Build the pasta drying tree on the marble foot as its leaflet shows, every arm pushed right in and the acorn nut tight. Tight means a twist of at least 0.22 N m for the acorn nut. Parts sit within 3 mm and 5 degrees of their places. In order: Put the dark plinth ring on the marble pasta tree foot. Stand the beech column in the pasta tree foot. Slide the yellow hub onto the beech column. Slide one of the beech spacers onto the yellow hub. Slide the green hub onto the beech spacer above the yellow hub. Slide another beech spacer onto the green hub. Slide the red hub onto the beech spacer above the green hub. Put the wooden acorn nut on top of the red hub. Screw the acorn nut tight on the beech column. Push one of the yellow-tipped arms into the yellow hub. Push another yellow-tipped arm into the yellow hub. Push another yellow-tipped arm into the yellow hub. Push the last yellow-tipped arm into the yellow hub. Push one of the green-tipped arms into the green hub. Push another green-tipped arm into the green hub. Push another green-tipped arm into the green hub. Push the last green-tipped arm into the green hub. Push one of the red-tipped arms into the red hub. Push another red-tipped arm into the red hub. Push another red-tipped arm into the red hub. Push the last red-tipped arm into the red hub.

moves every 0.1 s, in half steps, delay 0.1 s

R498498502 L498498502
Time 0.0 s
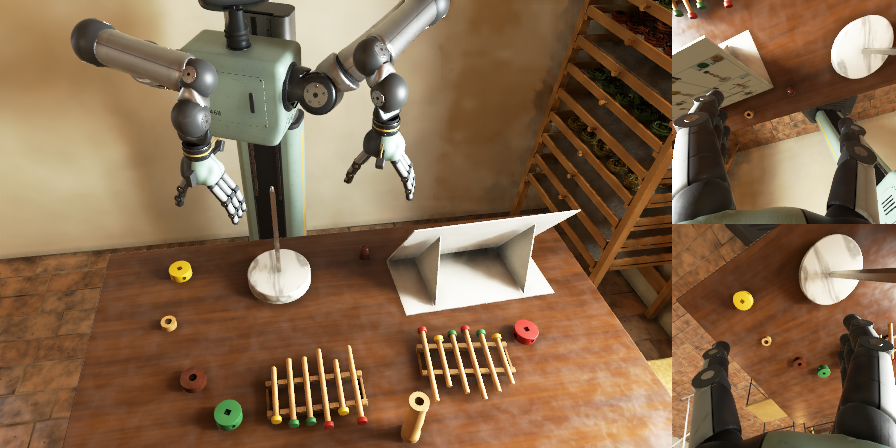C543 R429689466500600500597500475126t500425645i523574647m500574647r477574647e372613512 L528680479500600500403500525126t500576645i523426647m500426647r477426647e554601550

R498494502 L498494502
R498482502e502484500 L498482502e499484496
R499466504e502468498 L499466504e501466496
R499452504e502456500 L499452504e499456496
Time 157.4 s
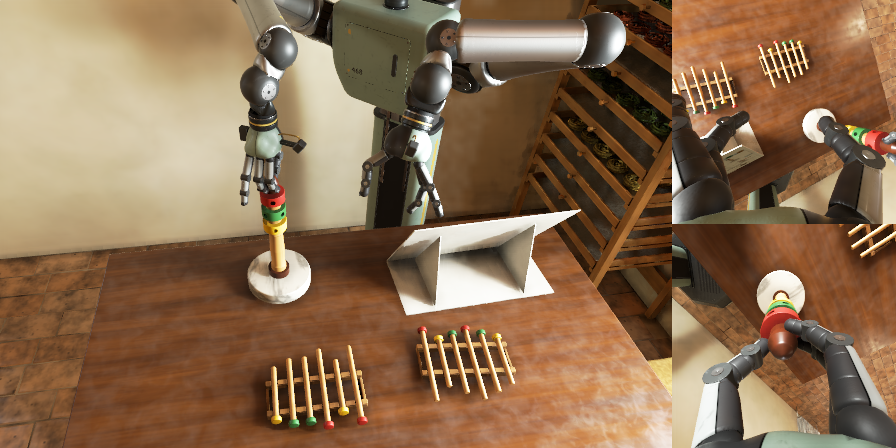C543 R464675473501600496468497405029t500475645i523510646m500522647r477578645e450592549 L529659441471587460406481527081t500551645i523398629m500452646r477397629e622592479

R496498503500490500500t500500499i500501499
R494498501498462500500t500496500i500505500m500505500r500502499
R496498499498428500500t500492500i500512500m500506500r500513493
R498498498500406500500t500491500i500518500r500514492e528484497
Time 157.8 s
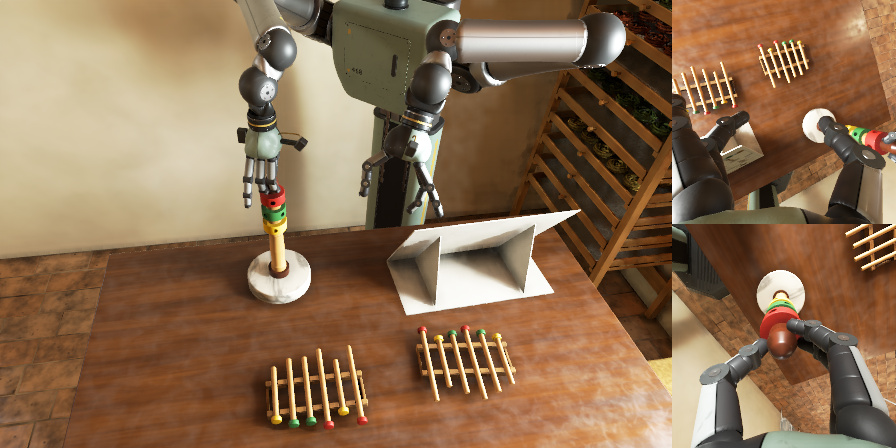C543 R464675472502600497495497400036t500472644i523515646m500525646r477581644e451591549 L529659441471587460406481527081t500551645i523398629m500452646r477397629e622592479

R501498496500392500500t500495500i500517500m500502500r500514492
R504498497498388500500t500499501i500508501r500513491
R504498497498388500500t500502501i500501501r500511492
R504498499500386500500t500503501r500507494e542480496
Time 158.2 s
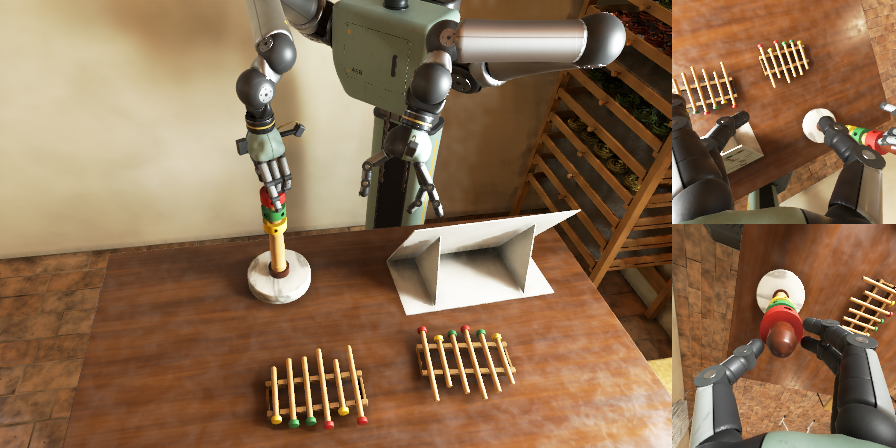C543 R464675471504600499569497428042t500468645i523529647m500527646r477598633e457586549 L529659441471587460406481527081t500551645i523398629m500452646r477397629e622592479

R504498501500388500500t500503500e537486493
R507496503498388500500r500502498e520502490
R507498503498388500500r500504497e509514486
R505500503500388500500e509516484
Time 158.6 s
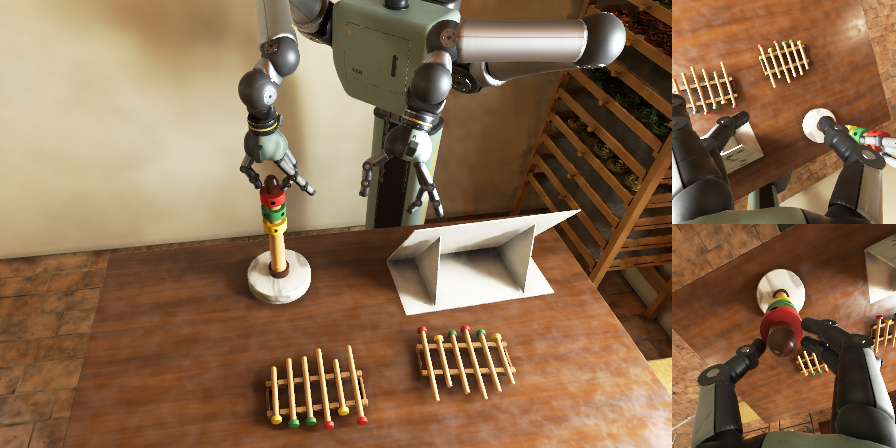C543 R466675470503600502600497505040t500470645i523528647m500527646r477600631e462585548 L529659441471587460406481527081t500551645i523398629m500452646r477397629e622592479

R505500505500388500500r500502498e509512486
R505500507500388500500e511506492
R506498509500388500500e509502494
R506496509500388500500e509500496
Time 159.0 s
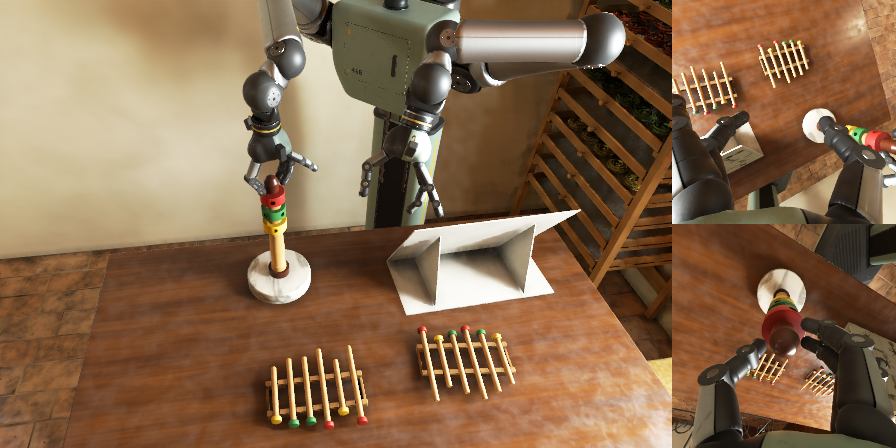C543 R467675471501600504563497577040t500470645i523528647m500527646r477602629e463586547 L529659441471587460406481527081t500551645i523398629m500452646r477397629e622592479

R504498509500386500500e504500499
R500498510498388500500e503494504
R498498511498388500500e499494506
R498498511500386500500e497496505
